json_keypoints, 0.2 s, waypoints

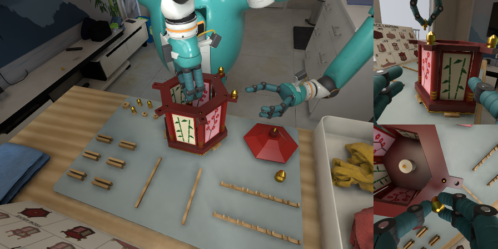R 445 126 1037, 1 3 -100, 70 71 3, 6, tips 0 -13 145, 12 11 146, -12 10 146. L 302 296 935, 50 -86 0, -86 -50 0, 89, tips 0 54 145, 12 -53 146, -12 -53 147. Base. Camera 796 265 1340, -62 -27 -74, -33 94 -7
{"right": {"points": [444.2, 121.9, 1157.2, 436.1, 116.3, 1036.9, 454.3, 134.7, 1037.6], "thumb": [0.0, -12.5, 145.0], "index": [11.5, 10.9, 146.2], "middle": [-11.5, 10.0, 146.4]}, "left": {"points": [241.3, 399.8, 935.0, 254.5, 268.6, 935.1, 348.9, 323.6, 935.0], "thumb": [0.0, 53.6, 145.2], "index": [11.5, -52.6, 146.5], "middle": [-11.5, -52.8, 146.8]}, "base": [0.0, 0.0, 0.000]}

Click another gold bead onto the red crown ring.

{"right": {"points": [458.2, 154.2, 1152.4, 453.3, 151.2, 1032.1, 467.4, 165.4, 1032.9], "thumb": [0.0, 2.9, 137.9], "index": [11.5, -1.4, 140.8], "middle": [-11.5, -2.4, 141.0]}, "left": {"points": [241.2, 399.9, 934.9, 254.2, 268.6, 935.1, 348.9, 323.7, 935.1], "thumb": [0.0, 53.9, 145.2], "index": [11.5, -53.1, 146.3], "middle": [-11.5, -53.4, 146.7]}, "base": [0.1, 0.0, 0.000]}
